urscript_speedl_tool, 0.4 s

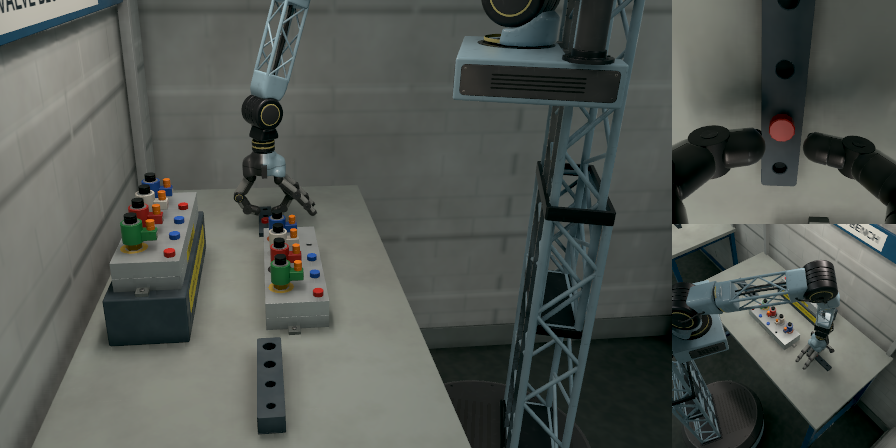R -183 645 1585, 0 100 0, 99 0 11, 26, tips 0 -26 158, 30 124 157, 0 24 161, -30 124 157. Base. Camera 684, 0 39 92, 100 -1 0

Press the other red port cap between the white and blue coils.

speedl(in_tool([0.000, 0.001, 0.017, 0.00, 0.00, 0.00]), a=5)
rq_move(211)
set_thumb([0.000, 0.000, 0.000])
set_index([0.000, 0.000, 0.000])
set_middle([0.000, 0.000, 0.000])
set_ring([0.000, 0.000, 0.000])
set_base([0.000, 0.000, 0.000])
